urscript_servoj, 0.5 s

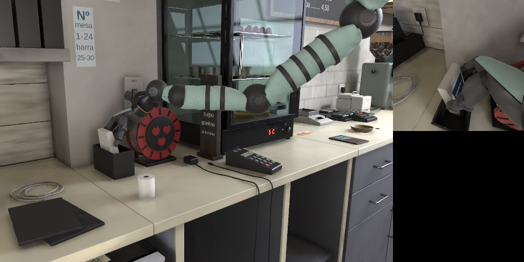R joints 46 45 55 11 -54 44, 542 -560 114, 52 2 -85, 0 -100 -2, 74, tips 16 6 125, 25 96 127, 5 93 125, -15 90 122, -37 90 108. Torso joints 460. Base. Camera 1037 479 386, -63 -75 -21, -76 65 1
servoj([0.7955, 0.7816, 0.9652, 0.1877, -0.9396, 0.7696])
rq_move(59)
set_thumb([0.016, 0.006, 0.125])
set_index([0.025, 0.096, 0.127])
set_middle([0.005, 0.093, 0.125])
set_ring([-0.015, 0.090, 0.122])
set_little([-0.037, 0.090, 0.108])
set_torso([0.460])
set_base([0.000, 0.000, 0.0000])

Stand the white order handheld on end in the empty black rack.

servoj([0.7958, 0.7830, 0.9641, 0.1861, -0.9422, 0.7712])
rq_move(25)
set_thumb([0.015, -0.003, 0.124])
set_index([0.025, 0.103, 0.126])
set_middle([0.005, 0.102, 0.125])
set_ring([-0.016, 0.099, 0.122])
set_little([-0.038, 0.097, 0.106])
set_base([0.000, 0.000, 0.0001])
